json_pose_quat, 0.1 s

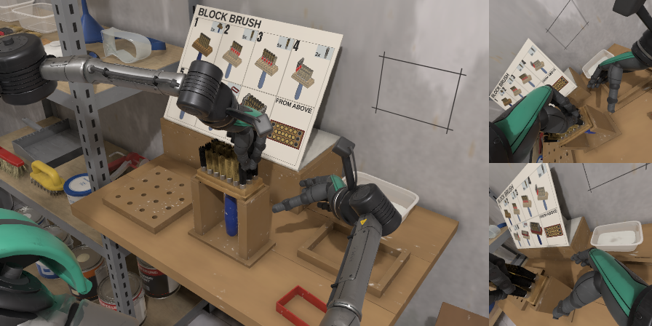R 614 -166 148, -19 86 -47, 98 12 -17, 96, tips 15 -12 123, 21 106 124, 4 106 125, -12 107 122, -28 104 102. L 556 -104 228, 9 13 -99, -100 -1 -9, 0, tips 15 -42 124, 24 -50 125, 6 -48 122, -10 -40 64, -21 -39 57. Base. Camera -27 -575 692, 66 54 -53, 63 -78 -1
{"right": {"position": [0.614, -0.166, 0.148], "rotation": [0.431, -0.598, -0.614, -0.282], "gripper": 0.096, "thumb": [0.015, -0.012, 0.123], "index": [0.021, 0.106, 0.124], "middle": [0.004, 0.106, 0.125], "ring": [-0.012, 0.107, 0.122], "little": [-0.028, 0.104, 0.102]}, "left": {"position": [0.556, -0.104, 0.228], "rotation": [0.077, -0.709, 0.701, 0.016], "gripper": 0.000, "thumb": [0.015, -0.042, 0.124], "index": [0.024, -0.050, 0.125], "middle": [0.006, -0.048, 0.122], "ring": [-0.010, -0.040, 0.064], "little": [-0.021, -0.039, 0.057]}, "base": [0.000, 0.000, 0.000]}

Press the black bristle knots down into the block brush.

{"right": {"position": [0.615, -0.166, 0.146], "rotation": [0.432, -0.599, -0.614, -0.281], "ring": [-0.013, 0.107, 0.122]}, "left": {"position": [0.556, -0.102, 0.218], "rotation": [0.075, -0.709, 0.701, 0.020], "thumb": [0.016, -0.053, 0.120], "index": [0.022, -0.045, 0.124], "middle": [0.005, -0.046, 0.122], "ring": [-0.010, -0.040, 0.061], "little": [-0.020, -0.039, 0.056]}}
